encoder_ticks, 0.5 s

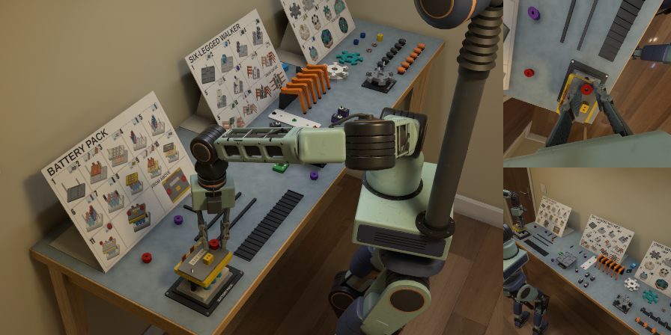R joints -86 60 -77 110 65 70 51, 414 251 113, 0 0 -100, -92 -39 0, 29. Torso joints 404. Base. Camera 46 1272 1173, 21 -76 -61, -96 -27 1
1069,2733,1167,3301,2785,2840,2626,29,404,0,0,2048

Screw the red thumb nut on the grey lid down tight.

1077,2707,1190,3300,2762,2816,2464,29,405,0,0,2048
